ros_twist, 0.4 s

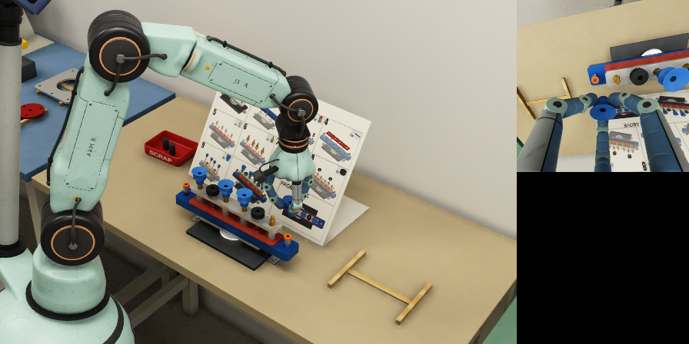R 373 -157 1004, 0 1 -100, 41 91 1, 20, tips 0 -18 145, 16 9 145, -16 9 145. Base. Camera -428 -1112 1966, 49 65 -58, 81 -59 2

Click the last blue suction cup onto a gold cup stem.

twist: {linear: {x: -0.054, y: 0.051, z: 0.011}, angular: {x: -0.01, y: -0.01, z: 0.38}}
gripper: {position: 0.005}
thumb: {thumb_x: 0.000, thumb_y: 0.000, thumb_z: 0.000}
index: {index_x: 0.000, index_y: 0.000, index_z: 0.000}
middle: {middle_x: 0.000, middle_y: 0.000, middle_z: 0.000}
cmd_vel: {linear: {x: 0.000, y: 0.000}, angular: {z: 0.000}}
